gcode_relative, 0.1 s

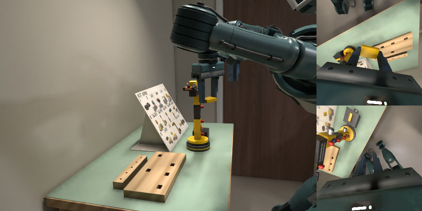R 359 -118 1070, 1 0 -100, -49 -87 0, 20. L 352 155 1027, 4 -5 -100, 33 94 -4, 47. Base. Camera 3 922 1164, 58 -79 -18, -81 -58 -5

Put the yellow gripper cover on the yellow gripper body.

T2 G91 G1 X1.9 Y-6.4 Z12.5 A0.0 B-0.2 C-3.9 S37.6
